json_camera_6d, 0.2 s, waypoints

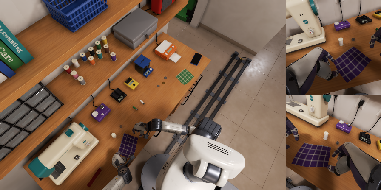R -43 294 1240, -18 71 68, -85 -46 25, 18, tips 15 24 124, 15 70 125, 6 43 74, -10 40 66, -21 39 60. L -142 427 1172, 21 13 97, 85 46 -25, 18, tips 15 -24 125, 15 -70 126, 6 -43 74, -10 -40 66, -21 -39 60. Base. Camera 2098, 2 -44 -90
{"right": {"position": [-0.043, 0.294, 1.240], "rotation": [-0.493, 0.538, -0.684, -0.852, -0.460, 0.252], "gripper": 0.018, "thumb": [0.015, 0.024, 0.124], "index": [0.015, 0.070, 0.125], "middle": [0.006, 0.043, 0.074], "ring": [-0.010, 0.040, 0.066], "little": [-0.021, 0.039, 0.060]}, "left": {"position": [-0.142, 0.427, 1.172], "rotation": [0.478, -0.878, 0.016, 0.852, 0.459, -0.251], "gripper": 0.018, "thumb": [0.015, -0.024, 0.125], "index": [0.015, -0.070, 0.126], "middle": [0.006, -0.043, 0.074], "ring": [-0.010, -0.040, 0.066], "little": [-0.021, -0.039, 0.060]}, "base": [0.000, 0.000, 0.000]}

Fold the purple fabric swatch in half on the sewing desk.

{"right": {"position": [-0.047, 0.309, 1.253], "rotation": [-0.402, 0.586, -0.703, -0.911, -0.335, 0.242], "gripper": 0.017, "thumb": [0.015, 0.024, 0.124], "index": [0.015, 0.070, 0.125], "middle": [0.006, 0.043, 0.074], "ring": [-0.010, 0.040, 0.066], "little": [-0.021, 0.039, 0.060]}, "left": {"position": [-0.118, 0.436, 1.190], "rotation": [0.361, -0.932, 0.039, 0.908, 0.341, -0.245], "gripper": 0.018, "thumb": [0.015, -0.023, 0.124], "index": [0.014, -0.070, 0.125], "middle": [0.006, -0.043, 0.074], "ring": [-0.010, -0.040, 0.066], "little": [-0.021, -0.039, 0.060]}, "base": [0.000, 0.000, 0.000]}
